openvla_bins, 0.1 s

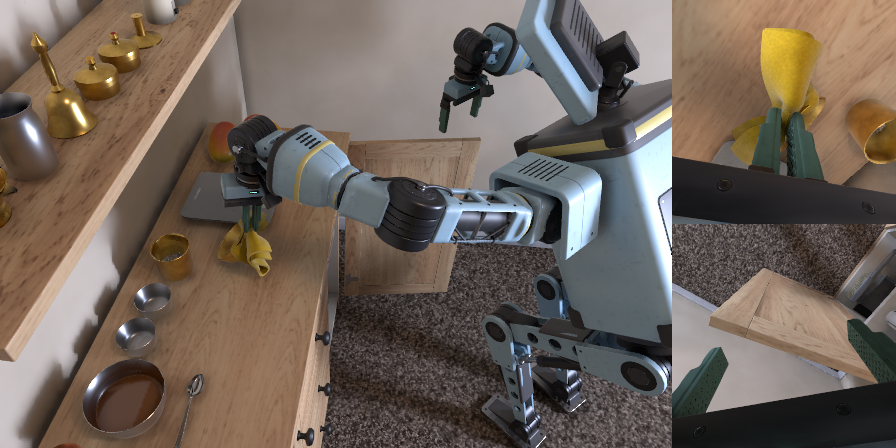R 329 -279 1423, 0 71 71, -79 43 -43, 110. L -174 2 1083, -13 73 67, -95 10 -30, 7. Camera 1687, 0 -71 -71

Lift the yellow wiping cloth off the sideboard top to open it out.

128 128 128 128 128 128 255 129 127 127 128 128 128 8
